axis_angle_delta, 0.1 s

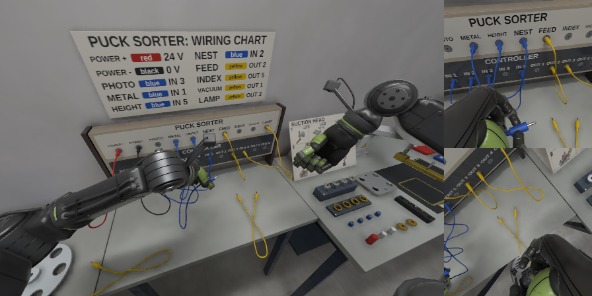R 348 -300 330, -4 87 -48, 37 -44 -82, 13, tips 17 27 107, 17 67 108, 7 44 74, -10 40 66, -21 39 60. L 436 -92 235, -3 -54 -84, -98 -14 13, 0, tips 17 -35 106, 19 -55 108, 7 -45 63, -10 -43 56, -22 -42 51. Base. Head -17 36. Camera 106 -28 608, 77 -24 -59, -29 -96 0

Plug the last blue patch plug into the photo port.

right position: 0.0 0.0 0.0; gripper: 1.4; thumb: 0.0 0.0 0.0; index: 0.0 0.1 0.0; middle: 0.0 0.0 0.0; ring: 0.0 0.0 0.0; little: 0.0 0.0 -0.1
left position: 1.4 4.2 4.2; rotation: -0.02 0.24 0.97 11.3; gripper: 0.0; thumb: 0.3 -1.7 -1.0; index: 0.4 1.7 -1.2; middle: 0.0 0.0 0.0; ring: 0.0 0.0 0.0; little: 0.1 0.1 0.0
